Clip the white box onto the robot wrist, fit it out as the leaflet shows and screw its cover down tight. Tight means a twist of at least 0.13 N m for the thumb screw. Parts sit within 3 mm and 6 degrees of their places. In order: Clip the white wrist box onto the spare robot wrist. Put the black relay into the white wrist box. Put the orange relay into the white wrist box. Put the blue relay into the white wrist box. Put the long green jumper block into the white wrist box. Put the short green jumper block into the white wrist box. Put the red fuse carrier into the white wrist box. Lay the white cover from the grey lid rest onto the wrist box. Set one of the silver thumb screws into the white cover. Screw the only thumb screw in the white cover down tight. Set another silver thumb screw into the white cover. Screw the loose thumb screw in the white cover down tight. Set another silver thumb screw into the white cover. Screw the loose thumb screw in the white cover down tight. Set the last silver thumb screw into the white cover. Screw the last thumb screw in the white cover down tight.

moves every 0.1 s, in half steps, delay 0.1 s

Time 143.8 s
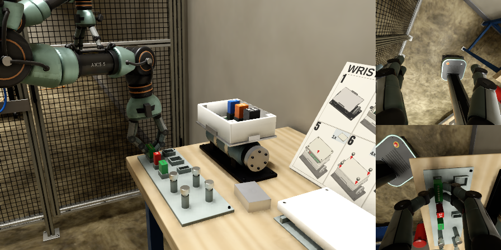C520 R473584443509600503591490540010t500486644i512513646m488513646e419514379 L404534561500600500579500438126t500575645i512426647m488426647e359502500

R501486499
R501476499
R503466497
R511458495
R526452492
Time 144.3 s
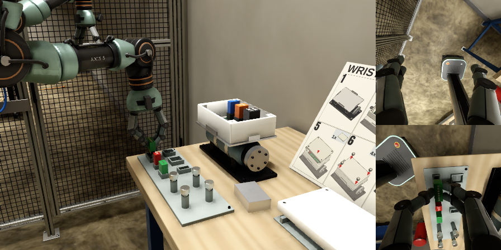C520 R474576443509600503591490540010t500486644i512513646m488513646e419514379 L403534561500600500579500438126t500575645i512426647m488426647e359502500

R537448489
R543446487
R547448483
R547450480
R546450475
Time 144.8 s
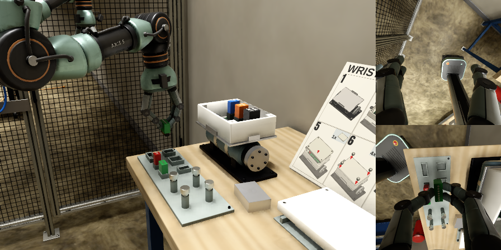C520 R486563440509600503591490540010t500486644i512513646m488513646e434516373 L404534561500600500579499438126t500575645i512426647m488426647e359502500

R546450473
R547450474
R550452477
R556458480
R560468481
